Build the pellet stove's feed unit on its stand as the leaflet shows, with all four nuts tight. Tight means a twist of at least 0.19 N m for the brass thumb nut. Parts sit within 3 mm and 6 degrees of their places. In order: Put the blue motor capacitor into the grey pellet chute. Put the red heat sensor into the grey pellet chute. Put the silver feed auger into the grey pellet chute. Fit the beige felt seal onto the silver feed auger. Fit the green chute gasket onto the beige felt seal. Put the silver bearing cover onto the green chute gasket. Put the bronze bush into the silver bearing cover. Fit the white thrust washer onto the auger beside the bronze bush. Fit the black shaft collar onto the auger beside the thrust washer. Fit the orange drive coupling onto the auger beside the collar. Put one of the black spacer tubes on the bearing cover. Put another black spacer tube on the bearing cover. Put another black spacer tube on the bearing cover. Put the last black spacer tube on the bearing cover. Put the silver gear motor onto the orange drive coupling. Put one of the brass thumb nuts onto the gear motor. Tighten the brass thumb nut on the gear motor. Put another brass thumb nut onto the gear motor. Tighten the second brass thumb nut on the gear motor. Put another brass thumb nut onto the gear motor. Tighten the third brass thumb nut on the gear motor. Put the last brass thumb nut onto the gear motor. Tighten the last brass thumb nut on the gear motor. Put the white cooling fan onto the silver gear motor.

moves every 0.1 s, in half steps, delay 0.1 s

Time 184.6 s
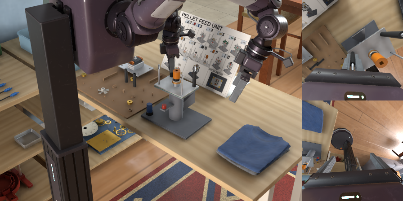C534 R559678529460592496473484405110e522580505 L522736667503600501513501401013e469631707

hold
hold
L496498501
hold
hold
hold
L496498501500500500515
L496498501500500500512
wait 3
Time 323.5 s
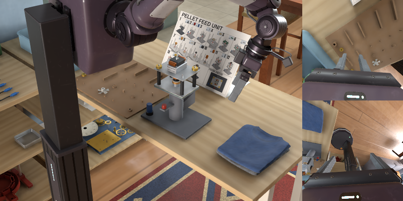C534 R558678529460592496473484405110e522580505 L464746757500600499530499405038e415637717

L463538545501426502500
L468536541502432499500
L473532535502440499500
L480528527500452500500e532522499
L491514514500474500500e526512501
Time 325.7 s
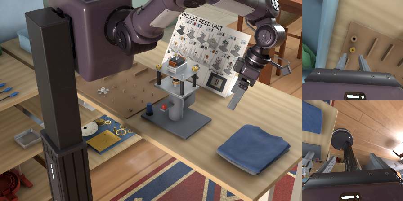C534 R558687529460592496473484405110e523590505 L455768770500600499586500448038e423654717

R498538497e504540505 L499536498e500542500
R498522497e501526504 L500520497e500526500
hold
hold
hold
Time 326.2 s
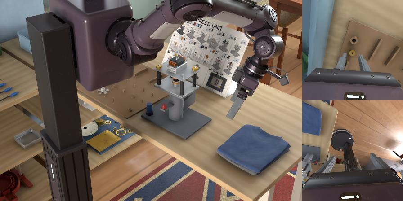C534 R558692529461592496473484405110e522595505 L455773770500600499586500448038e422659717

hold
hold
L498516497
L495532494
L496538495
L499536498502500499500
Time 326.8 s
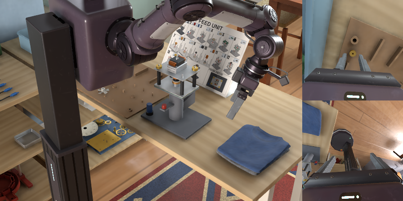C534 R558693529460592496473484405110e522595505 L455778769499600499586500448038e425663717

L500530497
L499520498
L500510497
hold
hold
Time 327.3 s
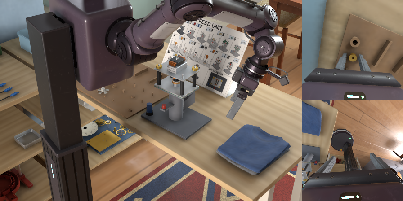C534 R558693529460592496473484405110e522595505 L455784769500600499585500448038e427666716

L499496498500500500472
hold
L499498498
hold
hold
hold
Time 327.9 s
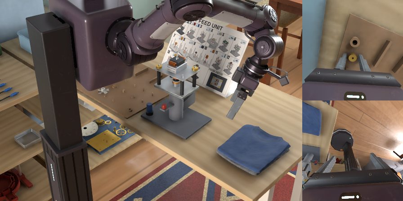C534 R558693529460592496473484405110e522595505 L455784769500600499585500448024e428666716

hold
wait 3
R498494497 L499494498
R498482497e505482504 L499480498e506484501
R499466498e505466504 L499464498e506466501
R499454498e504458505 L499452498e503456500
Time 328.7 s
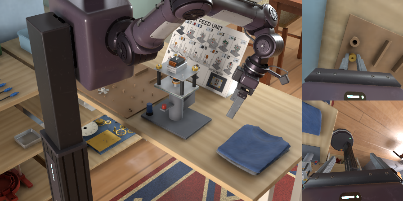C534 R558690529460592496473484405110e522591506 L455781769500600499586500448023e427662716

R498452497e502458506 L498450497e498458501
R499456496e504460505 L498454497e502462499
R499464496e507462502 L498462497e507466500
R499476498e512468499 L500474497e515472497
R499490498 L500488497
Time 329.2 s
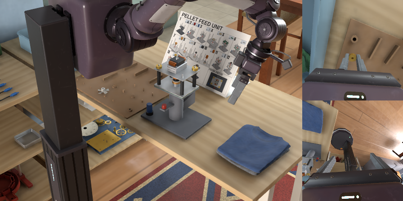C534 R558678529461592496473484405110e522581506 L455769769500600499586500448023e427651716

hold
hold
hold
hold
L507484482500504500500
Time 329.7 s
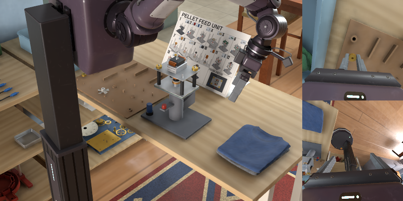C534 R558678529460592496473484405110e522580505 L455769769500600499585500448023e428651716

L520472463500508500500
L534464445500512500500
L544462432500516500500
L554462425500518500500
L559466422500518500500
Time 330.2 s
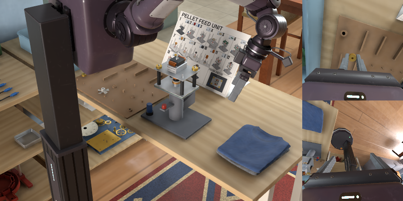C534 R558678529460592496473484405110e522580506 L464761757500600500579500439023e420644717

L563468421500518500500
L565470420500518500500e521490505
L563468421500518500500e525490504
L562464422498518501500e527492503
L561462420498518501500e532490503
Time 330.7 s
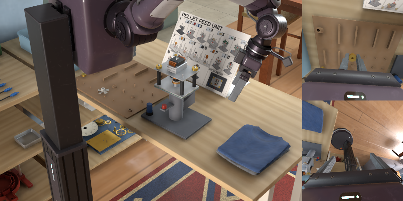C534 R559677529460592496473484405110e522580505 L481753735499600500568500427023e423641718

L559460422500518500500
L556456421500518500500
L556454421500518500500
L555452422498518501500
L551450425498518501500
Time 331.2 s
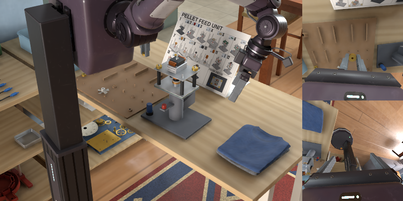C534 R558678529460592496473484405110e522580506 L498741714499600500554500416023e433639718

L551446425500518500500e556482496
L549446424500518500500e560478493
L545444422500518500500e560472490
Re505504504 L541444420499518498500e564454485
L537448423499518498500e566438478
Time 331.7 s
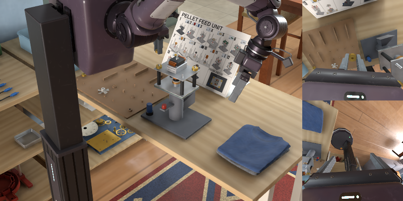C534 R559678529460592496473484405110e522581506 L512727693499600500539500408023e448631716

L533456426498516501500e567442473
L526468431498514501500
L524478438500514500500
L517488445500512500500e547484476
L511494454500508500500e541476475
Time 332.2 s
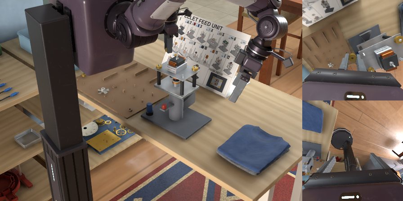C534 R559678529460592496473484405110e522581505 L520717674499600500525500403023e463621710

L507500465499506498500e530484480
L502502476e519500489
L502500489499502498500
hold
hold
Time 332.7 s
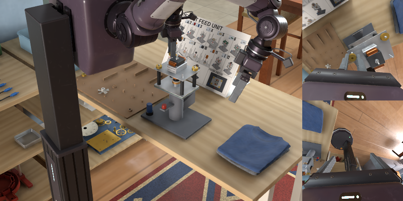C534 R559678529460592496473484405110e522581505 L522718667499600500521500402023e467619707

hold
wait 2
L496500501
L494500502
hold
hold
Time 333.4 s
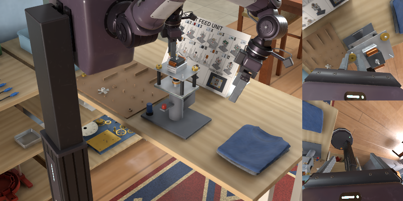C534 R559678529460592496473484405110e522581505 L522718667500600500521500402023e467620707

hold
hold
L500500500501500502500
L501502502
L498506501
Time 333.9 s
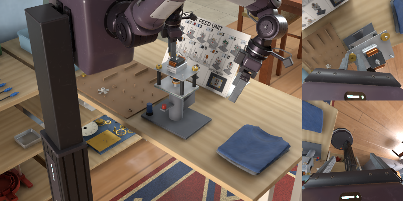C534 R559678529460592496473484405110e522581505 L523718667499600500521501402023e468620707

L497508502
L496508501
L496508501
L498510501
L498510501
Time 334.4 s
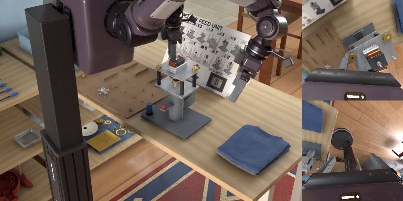C534 R559678529460592496473484405110e522581505 L522721667499600500521501402023e468621707

L497508500
L497508500
L498510501
L498508501
L498504501
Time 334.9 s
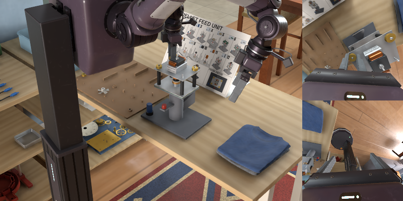C534 R559678529460592496473484405110e522581505 L522723667498600500521501402023e469623706

hold
hold
hold
L498502501499528498500
L498502501499560498500
L498502501500582500500e508480491
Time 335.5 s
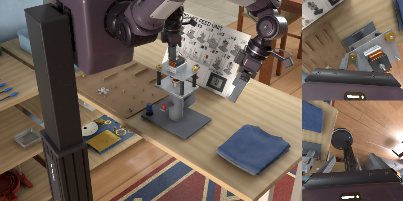C534 R559678529460592496473484405110e522581505 L522723667499600500507500400023e469622706

L498502501500598500500
L498502501499606498500
L498502501499606498500e507478490
L500502503498606501500
L501502502498608501500e514472482
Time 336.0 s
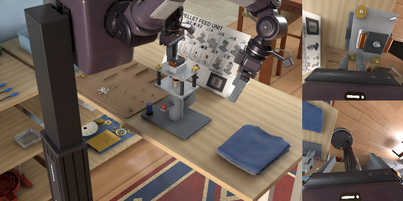C534 R558678529460592496473484405110e522580505 L522724667499600501424500435023e471615704

L501502502500608500500
L501502502499606498500
L501502502499606498500e504494495
L501502502499608498500
L501502502499608498500e501506502
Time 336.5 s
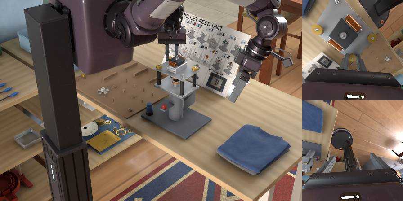C534 R558678529460592496473484405110e523581505 L522724667499600501404499529023e472610701

L501502502499606498500
L503500500499606498500e502502499
L503500500499606498500
L503500500499608498500e501506502
L502502499499608498500
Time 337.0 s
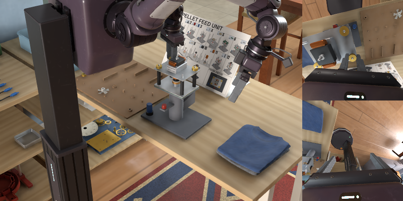C534 R558678529460592496473484405110e522580505 L522724667500600501473499596023e472610701

L502500499499606498500e501508502
L502502499498606501500
L502500499498606501500e503506500
L502500499499608498500
L500500497497608500500e500506503
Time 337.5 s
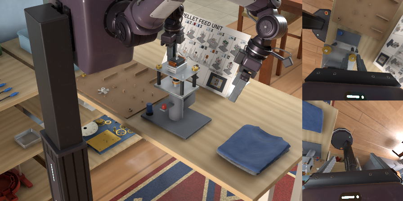C534 R559678529460592496473484405110e522580505 L522724667499600501567500575023e473610701

L499500498497608500500
L499500498497606500500e500508503
L499500498497604500514
L499500498497590500509
L499500498498570501500
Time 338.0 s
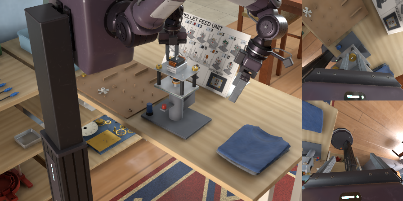C534 R559678529460592496473484405110e522580505 L522724667499600500599501485023e473609700

L499500498500540500500
L499500498500514500500
hold
hold
hold
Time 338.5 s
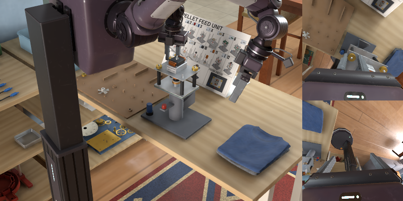C534 R559678529460592496473484405110e522580505 L523724667499600500592501461032e473608699

hold
hold
hold
L498500501500472500500
L497500500500442500500
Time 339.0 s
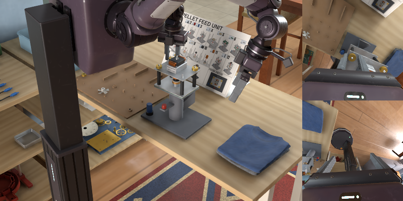C534 R559678529460592496473484405110e522580505 L523724667499600500595501469032e473609700

L496500501499420498500
L497498502500404497500
L496498501502398499500
L498498501500398500500
L497500500500398500500
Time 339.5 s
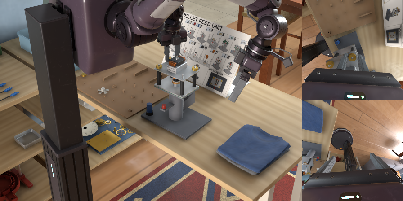C534 R559678529460592496473484405110e522580505 L522724667500600500585501553032e471616704

L497500500500398500500e498522507
L497500500502398499500
L496500501502398499500
L496500501500396500500
L497498502500396500500
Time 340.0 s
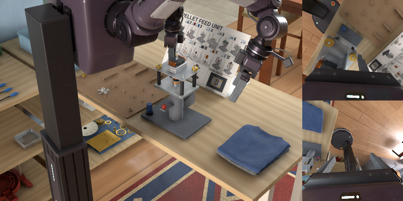C534 R559678529460592496473484405110e522580505 L523724667500600500503500600032e469622707

L498498501502398499500e500516503
L498500501502398499500
L497500500500398500500e500512503
L497500500500398500500e505496496
L497498500500398500500
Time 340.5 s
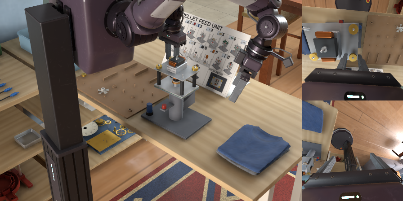C534 R559678529460592496473484405110e522580505 L523724667500600501419499559032e468625707

L497498500500396500500e503502498
L496498501500396500500e503498498
L496500501502398499500
L496500501502398499500e505504496
L497500502500398500500e503494498
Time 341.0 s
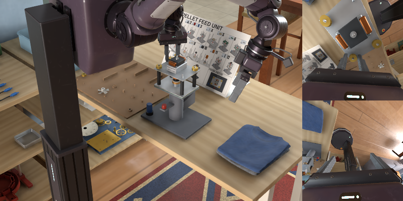C534 R559678529460592496473484405110e522580505 L523724667499600501406500466032e468626708

L498498501500398500500
L497498500500396500500e505500496
L496498501500396500500
L497498500500398500500e505502496
L496500501500398500500e505494496
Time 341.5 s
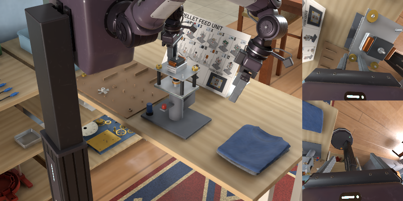C534 R559678529460592496473484405110e522580505 L522724667499600500476500403032e468626708

L498498501502400499500
L497500500500412500500e503510498
L496500501500436500478
L498498501500488500500
L498498501500542500500
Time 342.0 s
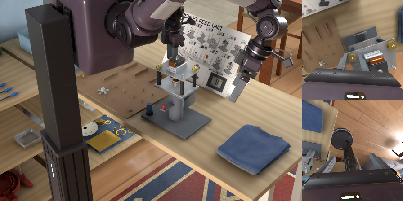C534 R559678529460592496473484405110e522581505 L522724667498600500537501407032e468627708

L497500500500578500500
L496500498500596500500e506480495
L496500501498602501500
L496500501498602501500
L497500502500602500500e507478492
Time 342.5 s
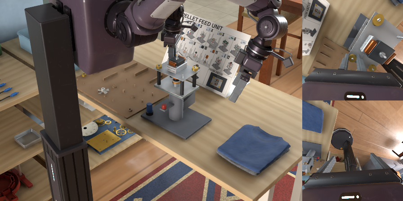C534 R559678529460592496473484405110e522580505 L523724667498600501453500412023e469623706

L497500502499602498500
L497500502500602500500e509474488
L498498504500604500500
L498498504500604500500
L500498503500602500500e509478488
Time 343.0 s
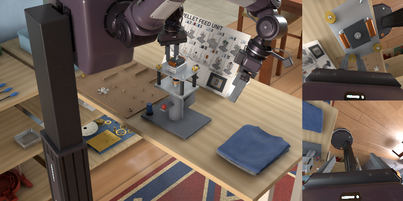C534 R559678529460592496473484405110e522581505 L522724667499600501400499491023e471616704

L501498504500602500500
L501498504500602500500e513470480
L502498503500602500500e509482488
L502498503499602498500
L502498503499602498500e502502499
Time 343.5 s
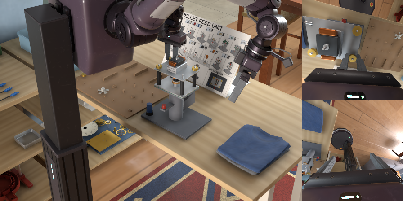C534 R559678529460592496473484405110e522580505 L522724667499600500436499577023e472611701

L504498502500604497500e502502499
L504498502500604497500e503498498
L503498500499602498500e501504502
L503498500499602498500
L503498498499602498500e500500500
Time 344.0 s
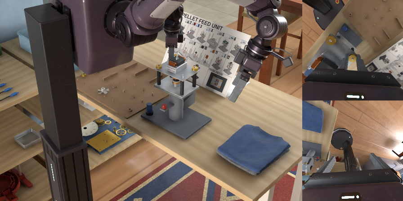C534 R559678529460592496473484405110e522580505 L522724667499600501528500596023e473610701

L503498498497602500500e501506502
L503498498497604500500e500506503
L502498496497604500500
L502498496497602500500e500506503
L500498497497602500500
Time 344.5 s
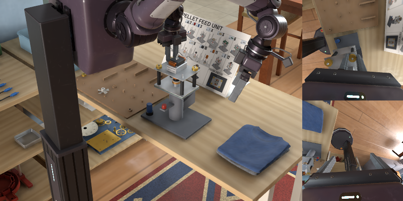C534 R559678529460592496473484405110e522580505 L522724668499600501595501531023e472611701

L500498497497600500514
L500498497498588501509
L499498496498570501500
L498498497499540498500
hold
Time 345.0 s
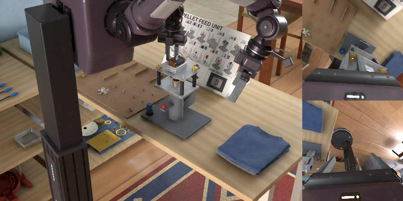C534 R559678529460592496473484405110e522580505 L522724667499600500592501461033e474607699

hold
hold
hold
hold
hold
L498498501500472500500
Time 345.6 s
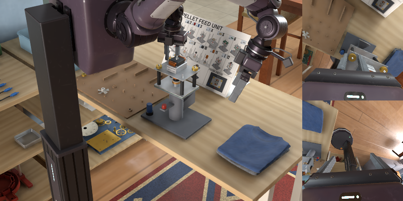C534 R559678529460592496473484405110e522580505 L522724667499600500592500461032e473607699

L498498501500442500500
L497500500500420500500
L496500501500406500500
L497498502500398500500e497522510
L498498501502398499500
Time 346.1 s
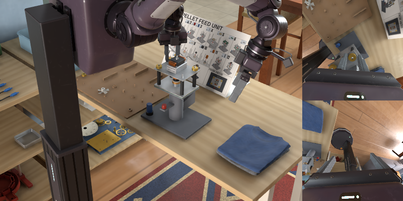C534 R559678529460592496473484405110e522580505 L522724667499600499593501536032e472613702

L497498500502398499500
L496500501500398500500
L497500500500396500500
L497500500502396499500
L496500501502398499500e500518503
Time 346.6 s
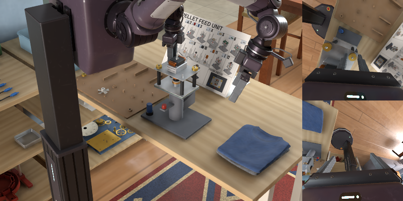C534 R559678529460592496473484405110e522580505 L523724667500600500522500597032e470620706

L497500502500398500500
L497498500500398500500
L497498500500398500500
L498498501502398499500
L498500501502396499500e500518503
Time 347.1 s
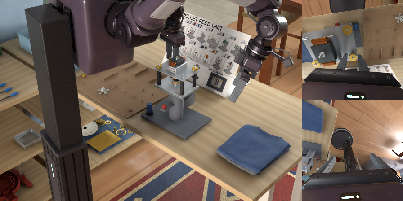C534 R559678529460592496473484405110e522581505 L523724667500600501432500573032e468626707

L497500500500396500500e506496495
L496500501500398500500
L497498500500398500500e503506498
L497498500500398500500e505496496
L497498502502398499500
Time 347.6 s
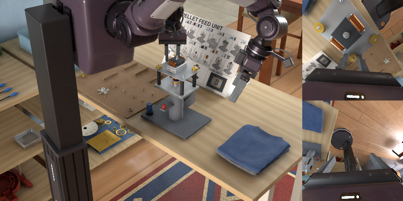C534 R559678529460592496473484405110e522581505 L523724667499600501401499485032e468626707

L496500501500398500500e503500498
L496500501500398500500e505494496
L498498501502396499500
L497500500500396500500e506500495
L496500501500398500500
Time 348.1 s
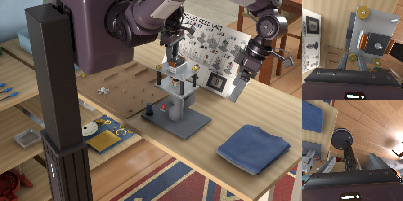C534 R559678529460592496473484405110e522580505 L523724667499600500458500409032e468626707

L498498501500398500500e502508499
L496500501500400500500
L496498501502412499500
L497498500500436500478
L497500500500490500500
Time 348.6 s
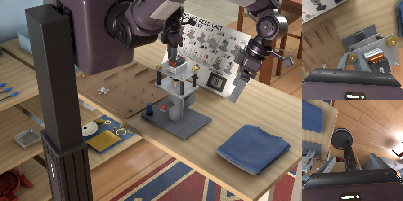C534 R559678529460592496473484405110e522581505 L522724667499600500539501408032e468630708

L497498500500542500500e506488495
L497498500500578500500
L497498500500596500500
L498498501498602501500e508478494
L498498501498602501500
